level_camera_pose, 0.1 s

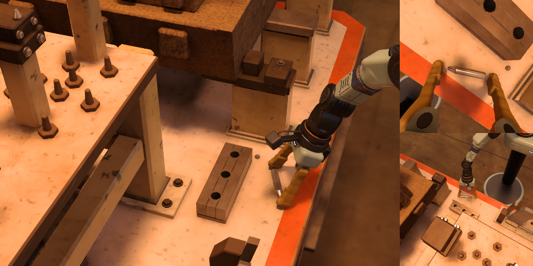R 140 918 847, -41 91 -3, -7 0 100, 92. Camera 934, -2 68 74, 100 3 0
R535729462459591497493500600092

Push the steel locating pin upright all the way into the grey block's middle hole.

hold
